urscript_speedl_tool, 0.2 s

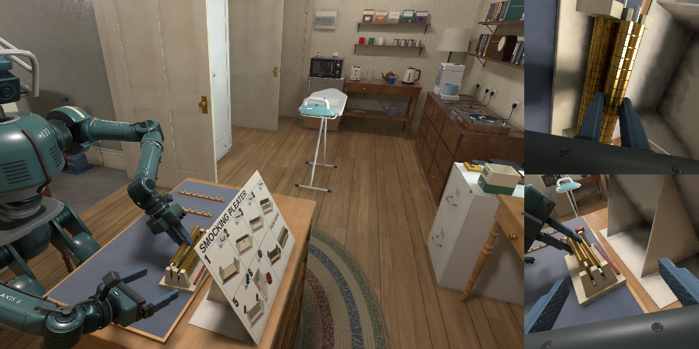R -246 576 532, 55 28 79, 82 0 -57, 110. L -221 603 720, 56 82 -13, 80 -57 -18, 20. Base. Camera 1534, 1 45 89, 100 -2 0

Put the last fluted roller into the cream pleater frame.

speedl(in_tool([0.000, 0.000, 0.000, 0.00, 0.00, 0.00]), a=5) # right
rq_move(0) # right
speedl(in_tool([-0.002, -0.019, 0.017, 0.00, 0.00, 0.00]), a=5) # left
rq_move(255) # left
set_base([0.000, 0.000, 0.00])
